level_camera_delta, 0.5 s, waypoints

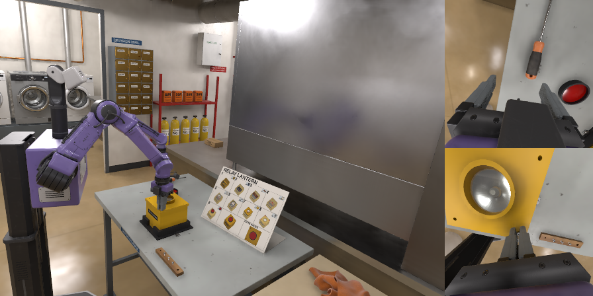R -232 661 1222, -1 100 0, 89 1 -45, 8. L -363 717 1845, 0 100 0, 68 0 -73, 94. Base. Camera 809, 2 28 96, 100 -8 0

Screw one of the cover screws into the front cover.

R501498501501425500515 L500500500 B500500500
